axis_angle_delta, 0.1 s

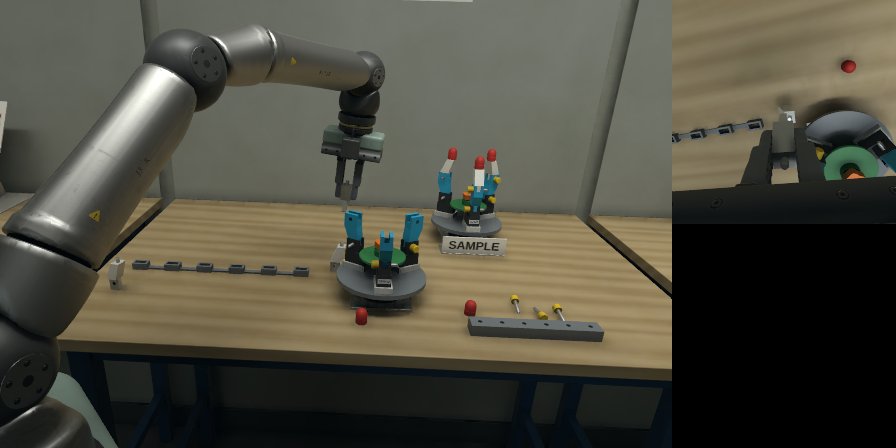R 658 169 167, -6 8 -99, 61 -78 -10, 19. Base. Camera 19 -498 465, 63 68 -37, 74 -67 3

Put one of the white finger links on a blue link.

position: 1.1 -5.7 2.8; rotation: 0.06 0.04 -1.00 20.6; gripper: 0.0
